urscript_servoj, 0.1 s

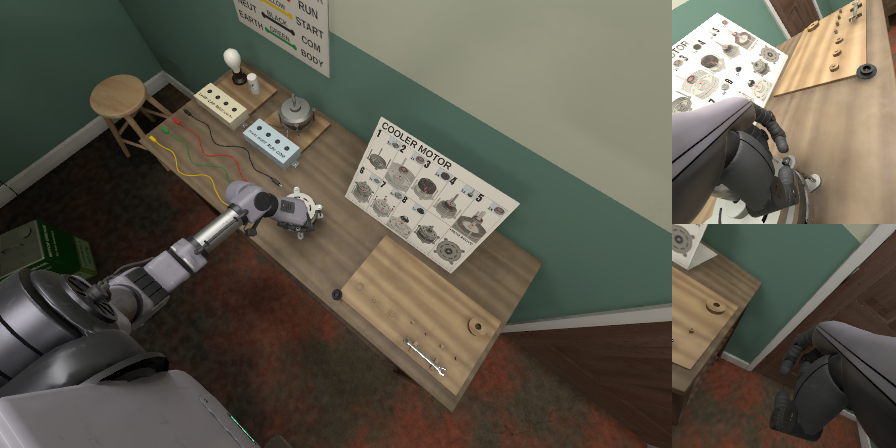R joints -52 49 122 -4 -37 59, 265 -415 196, 0 0 -100, 99 -15 0, 8, tips 15 30 109, 22 63 109, 5 43 74, -11 40 66, -27 38 59. L joints -9 25 89 63 -58 -65, 381 333 72, 5 -6 -100, -63 77 -8, 7, tips 16 -31 108, 22 -62 110, 5 -44 74, -11 -40 66, -27 -38 59. Torso joints 662. Base. Head 40 69. Camera 203 36 949, 28 24 -93, 65 -76 0
servoj([-0.9121, 0.8551, 2.1367, -0.0672, -0.6480, 1.0261]) # right
rq_move(234) # right
set_thumb([0.015, 0.030, 0.109]) # right
set_index([0.022, 0.063, 0.109]) # right
set_middle([0.005, 0.043, 0.074]) # right
set_ring([-0.011, 0.040, 0.066]) # right
set_little([-0.027, 0.038, 0.059]) # right
servoj([-0.1532, 0.4417, 1.5611, 1.0913, -1.0065, -1.1285]) # left
rq_move(237) # left
set_thumb([0.016, -0.031, 0.108]) # left
set_index([0.022, -0.062, 0.110]) # left
set_middle([0.005, -0.044, 0.074]) # left
set_ring([-0.011, -0.040, 0.066]) # left
set_little([-0.027, -0.038, 0.059]) # left
set_torso([0.662])
set_base([0.000, 0.000, 0.0000])
set_head([0.7029, 1.1990])

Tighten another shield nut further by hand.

servoj([-0.9144, 0.8617, 2.1357, -0.0701, -0.6461, 1.0349]) # right
servoj([-0.1508, 0.4370, 1.5541, 1.0903, -1.0051, -1.1336]) # left
rq_move(252) # left
set_thumb([0.016, -0.034, 0.108]) # left
set_index([0.022, -0.057, 0.109]) # left
set_middle([0.005, -0.043, 0.075]) # left
set_base([0.000, 0.000, 0.0001])
